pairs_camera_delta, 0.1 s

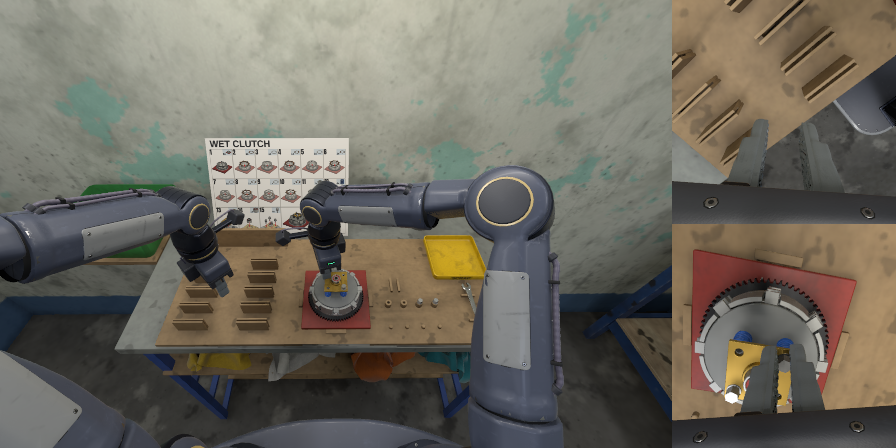R -26 116 737, 0 69 72, -27 -69 67, 9. L -252 133 649, 0 70 72, 71 51 -49, 24. Base. Camera 723, 0 -70 -72

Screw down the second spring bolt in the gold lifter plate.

R: position x=-1 y=-1 z=+1 rotation rx=-0.1 ry=+8.7 rz=+9.0 grip=-9 | L: position x=+0 y=+0 z=+0 rotation rx=-0.1 ry=-0.1 rz=+0.0 | base forward=+0 left=+0 turn_left=+0.0
